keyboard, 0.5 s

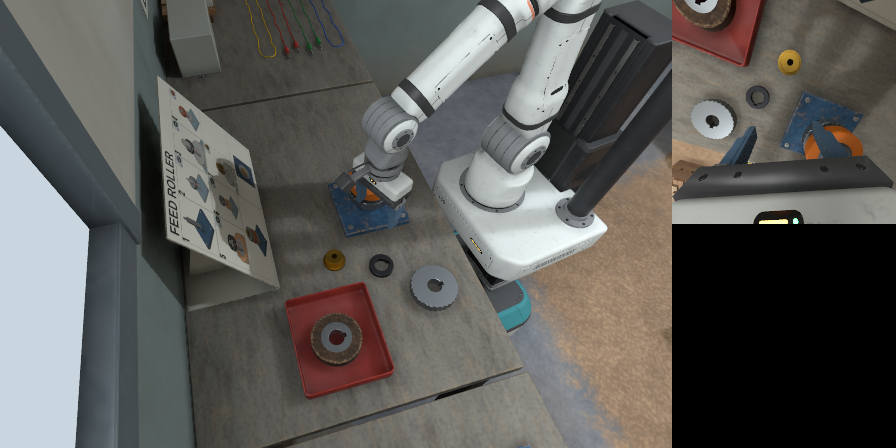R 90 673 503, 0 100 1, -67 -1 74, 79. Base. Camera 806, 1 82 57, 100 -1 0

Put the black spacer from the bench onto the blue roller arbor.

> d17 f70 s53 e22 x3
